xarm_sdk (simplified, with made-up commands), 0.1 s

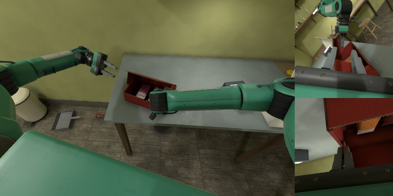R 578 55 113, 75 -9 -66, 15 99 3, 3. L 570 343 201, -24 -97 -10, -53 21 -82, 33. Base. Head 18 51. Camera 128 26 643, 59 19 -78, 30 -95 0
right.set_servo_cartesian([578.3, 54.6, 113.0, 177.6, 48.8, 169.6])
right.set_gripper_position(22)
left.set_servo_cartesian([569.6, 343.0, 201.3, -96.8, -34.3, 169.9])
left.set_gripper_position(254)
base.move(0.0, 0.0, 0.0)
head.move(17.7, 51.4)

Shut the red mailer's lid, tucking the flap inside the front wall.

right.set_servo_cartesian([578.7, 54.4, 112.1, 177.9, 48.5, 169.5])
right.set_gripper_position(39)
left.set_servo_cartesian([576.8, 336.4, 206.3, -86.7, -38.8, 162.4])
base.move(-0.1, 0.2, 0.0)
